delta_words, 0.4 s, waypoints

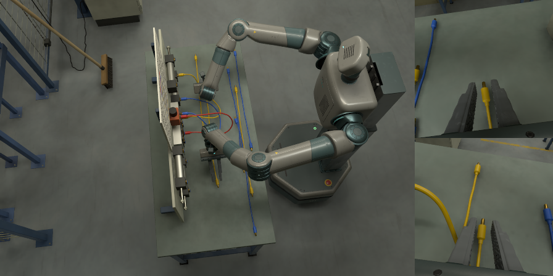R -84 1822 1096, -8 71 70, 99 0 12, 27. L -21 1809 519, 10 71 -70, -99 0 -15, 27. Base. Camera 2715, -4 93 38, 100 4 0

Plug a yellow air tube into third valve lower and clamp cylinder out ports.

R left 1 down 27 away 1 tipaway 0 open 1 L right 1 down 40 near 5 ccw 3 B500500500
